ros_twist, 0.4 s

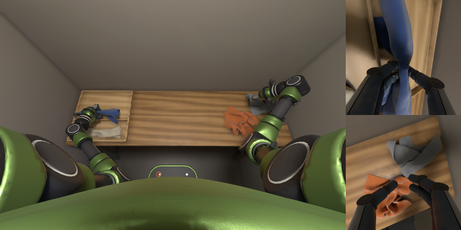R 524 -518 144, 13 -17 -98, -27 -95 13, 23, tips 0 -21 146, 12 19 147, -12 19 147. L 491 462 72, 56 1 -83, 82 -12 55, 0, tips 0 9 143, 12 -4 144, -12 -3 146. Base. Head 0 66. Camera 93 -1 918, 41 0 -91, 0 -100 0

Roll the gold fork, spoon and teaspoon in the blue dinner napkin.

right_twist: {linear: {x: 0.000, y: 0.000, z: 0.000}, angular: {x: 0.00, y: 0.00, z: 0.00}}
right_gripper: {position: 0.023}
right_thumb: {thumb_x: 0.000, thumb_y: 0.000, thumb_z: 0.000}
right_index: {index_x: 0.000, index_y: 0.000, index_z: 0.000}
right_middle: {middle_x: 0.000, middle_y: 0.000, middle_z: 0.000}
left_twist: {linear: {x: -0.066, y: 0.001, z: -0.011}, angular: {x: 0.00, y: 0.09, z: 0.00}}
left_gripper: {position: 0.000}
left_thumb: {thumb_x: 0.000, thumb_y: 0.000, thumb_z: 0.000}
left_index: {index_x: 0.000, index_y: 0.000, index_z: 0.000}
left_middle: {middle_x: 0.000, middle_y: 0.000, middle_z: 0.000}
cmd_vel: {linear: {x: 0.000, y: 0.000}, angular: {z: 0.000}}
head: {pan: 0.00, tilt: 0.00}
